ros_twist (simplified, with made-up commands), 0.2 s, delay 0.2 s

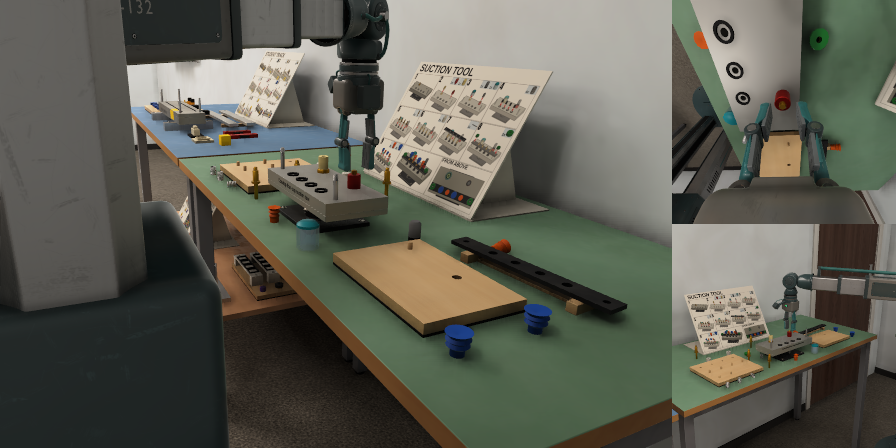R 425 -540 918, -1 0 -100, 2 -100 0, 32. Base. Camera -391 -135 1109, 86 -39 -32, -41 -91 2

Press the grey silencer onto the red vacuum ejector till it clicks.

twist: {linear: {x: -0.168, y: -0.104, z: -0.049}, angular: {x: 0.00, y: 0.00, z: -0.24}}
gripper: {position: 0.036}
cmd_vel: {linear: {x: 0.000, y: 0.000}, angular: {z: 0.00}}
